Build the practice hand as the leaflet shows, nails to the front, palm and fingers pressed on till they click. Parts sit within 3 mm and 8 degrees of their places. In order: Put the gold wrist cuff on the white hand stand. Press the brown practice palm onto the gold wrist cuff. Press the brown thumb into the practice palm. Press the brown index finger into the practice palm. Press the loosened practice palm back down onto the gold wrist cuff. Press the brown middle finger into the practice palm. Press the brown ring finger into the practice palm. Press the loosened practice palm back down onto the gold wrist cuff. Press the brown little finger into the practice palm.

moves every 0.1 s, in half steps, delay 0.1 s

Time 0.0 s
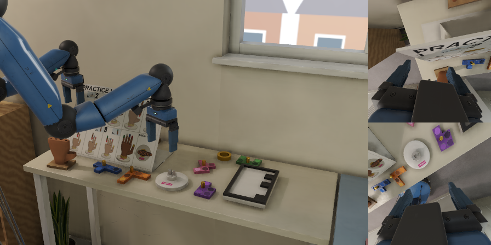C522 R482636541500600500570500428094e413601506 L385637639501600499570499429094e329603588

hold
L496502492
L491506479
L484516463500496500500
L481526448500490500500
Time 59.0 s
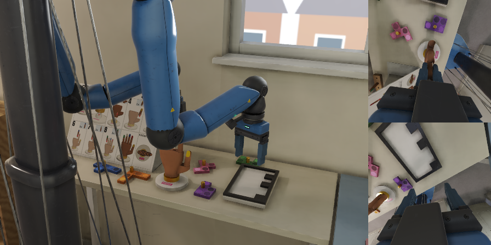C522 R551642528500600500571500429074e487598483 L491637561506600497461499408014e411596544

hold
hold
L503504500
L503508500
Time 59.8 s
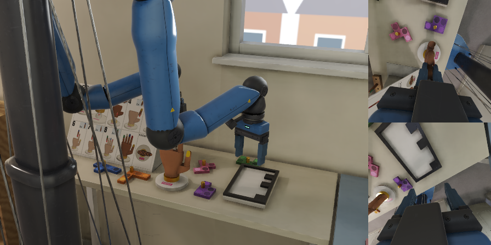C522 R551642528500600500571500429074e487598483 L491639561506600497461499408014e411596544

hold
L500502500
hold
hold
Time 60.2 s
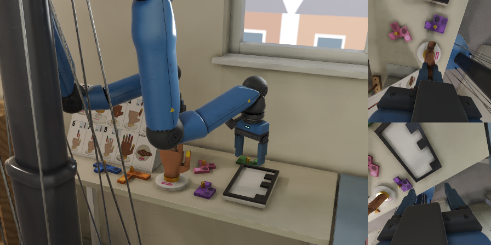C522 R551642528501600500571500429074e487598483 L491640561506600497461499408014e411596544

hold
L500502500
L500506500
L500508500
L500508500
L499508498
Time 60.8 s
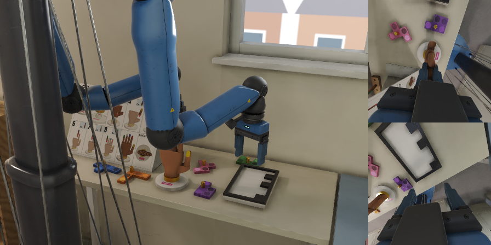C522 R551642528501600500571500429074e487598483 L491641561506600497461499408014e411596544

L499508498
hold
hold
L500504500500500500524
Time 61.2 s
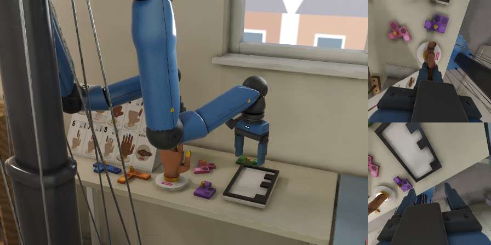C522 R551642528501600500571500429074e487598483 L491642561506600497461499408014e411596543

hold
hold
hold
hold
hold
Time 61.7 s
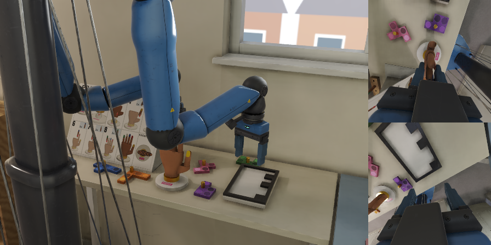C522 R551642528501600500571500429074e487598483 L491643561506600497461499408035e410597543

hold
L486492505
L473482513
L465476520
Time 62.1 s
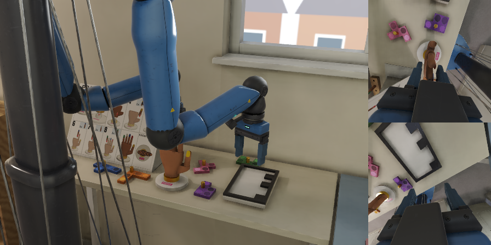C522 R551642528500600500571500429074e487598483 L490642562506600497461499408038e410597543

L468472527
L488478544
L513486563
L529488584
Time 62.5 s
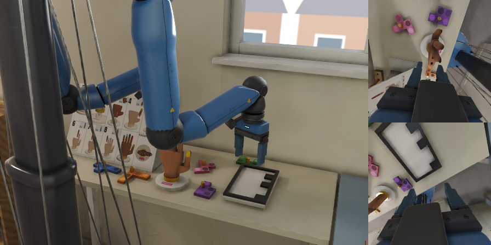C522 R551642528501600500571500429074e487598483 L485637569507600497461499408038e407597544

L536486600
L537486605
L537484605
L538482602
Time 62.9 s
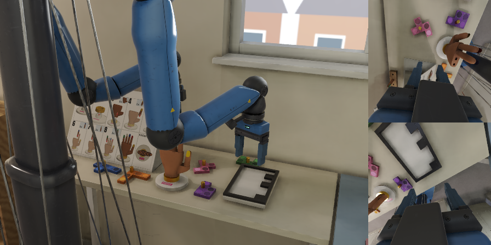C522 R551642528500600500571500429074e487598483 L492634589506600496461499408038e420593554

L536484603
L523496603
L503510603502498499500
L470522596
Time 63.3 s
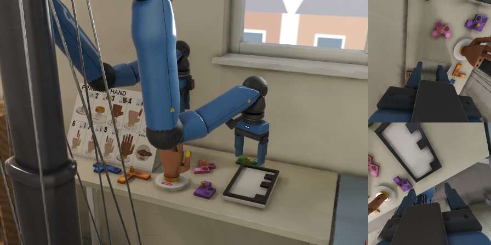C522 R551642528501600500571500429074e487598483 L499632613506600496461499408038e432584568

L440528583
L418528568
L404526556
L401526548
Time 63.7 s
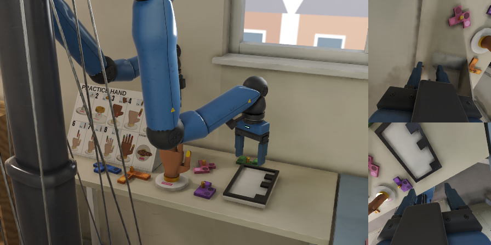C522 R551642528500600500571500429074e487598483 L488637632506600496462499408038e428582576

L403526544
L406528544
L406528549
L404528548
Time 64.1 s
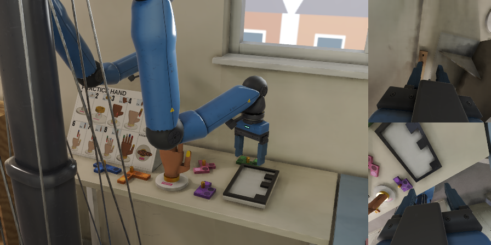C522 R551642528500600500571500429074e487598483 L466643643507600497462499408038e418586578

L402526550
L404526548
L408526550
L421526548
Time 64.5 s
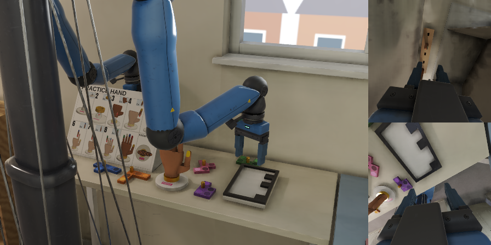C522 R551642528500600500571500429074e487598483 L445650654507600496462499408038e410586582

L437526543
L462526529
L483524513
L494514505
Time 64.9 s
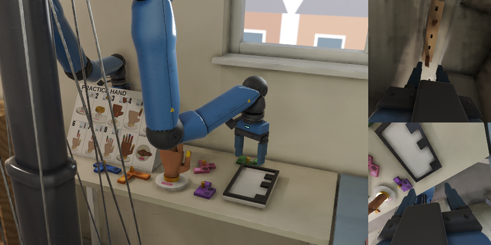C522 R551642528501600500571500429074e487598483 L431656663507600496462499408038e406582589

hold
hold
hold
L498512504
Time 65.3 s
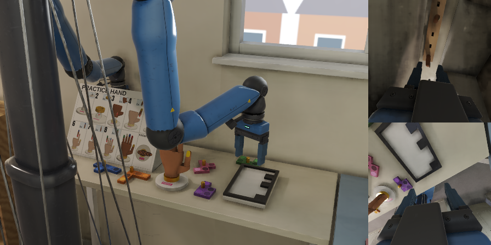C522 R551642528500600500571500429074e487598483 L430658664506600497462499408038e406582590

L497528510498502501500
L496546508
L498558504
L498550501
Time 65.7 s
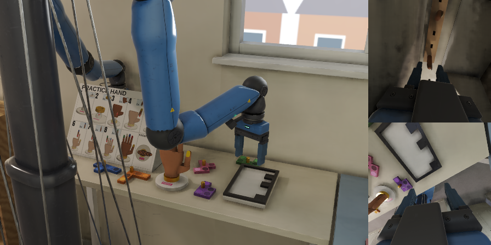C522 R551642528501600500571500429074e487598483 L430664665506600496461498408038e407578594

L500530500
L500514500
L500504500
hold
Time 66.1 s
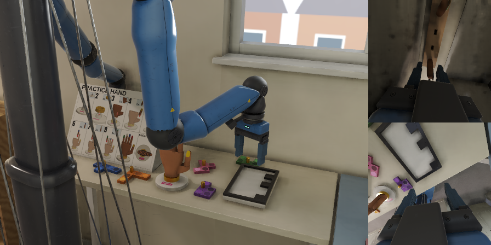C522 R551642528501600500571500429074e487598483 L430672665506600496461498408038e408572601

hold
L500500500500500500462
hold
hold
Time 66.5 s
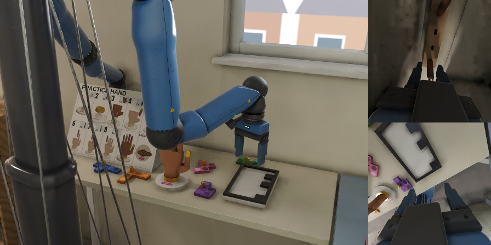C522 R551642528501600500571500429074e487598483 L430672666506600496461499408038e408572601

hold
hold
hold
hold
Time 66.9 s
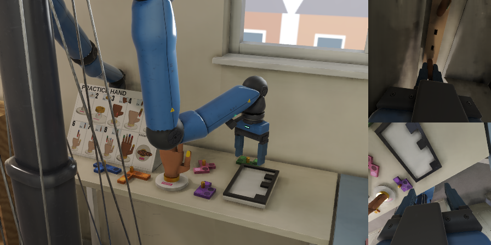C522 R551642528501600500571500429074e487598483 L430672666506600496461499408014e408572601

hold
L500492500
L499478498
L500466497
L505456494
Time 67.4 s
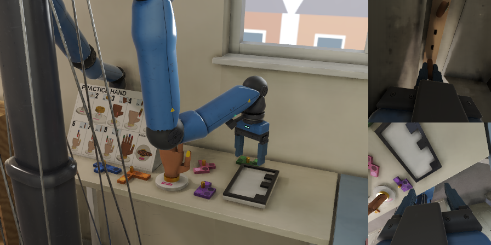C522 R551642528500600500571500429074e487598483 L430669666506600496461499408014e408575598

L524450482
L548450464
L568450451500500500500
L580448446
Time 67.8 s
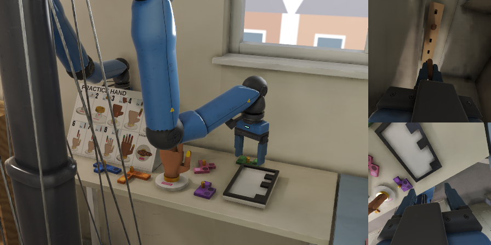C522 R551642528501600500571500429074e487598483 L437658660506600497461499408014e408582589

L586448444
L592450445
L594454448
L595456453
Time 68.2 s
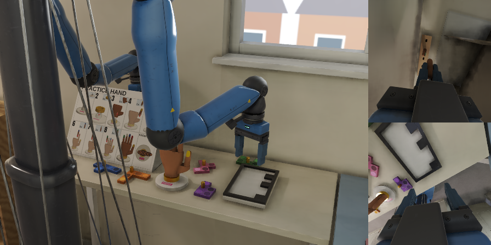C522 R551642528501600500571500429074e487598483 L456647648506600497461499408014e413586579

L598458453
L599460455
L598464453
L597464449
